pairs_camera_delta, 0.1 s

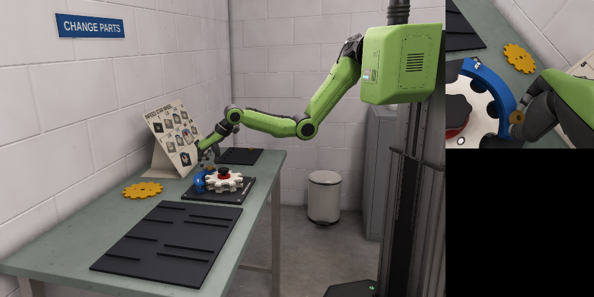R -54 68 1333, 4 94 34, -99 7 -8, 13, tips 15 26 124, 15 64 125, 6 44 74, -10 40 66. Base. Camera 512, -5 -96 -29

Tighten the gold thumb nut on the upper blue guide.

position x=+0 y=-1 z=+1 rotation rx=-4.3 ry=+7.0 rz=+1.7 grip=-13 thumb thumb_x=+2 thumb_y=+23 thumb_z=-7 index index_x=+3 index_y=-20 index_z=-7 middle middle_x=+0 middle_y=+0 middle_z=-2 ring ring_x=+0 ring_y=+0 ring_z=-2 | base forward=+0 left=+0 turn_left=+0.0
